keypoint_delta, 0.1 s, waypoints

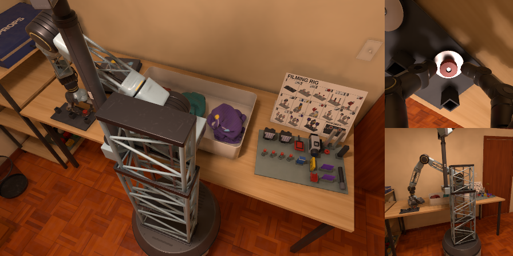R -650 1135 1005, 0 100 1, 95 -1 30, 35, tips 0 -30 176, 30 117 163, 0 28 178, -30 120 161. Base. Camera 1181, 0 79 61, 100 0 0

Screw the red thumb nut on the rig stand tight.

R501499501518500476476501522t500500500i500506495m500500500r500505496 B500500501
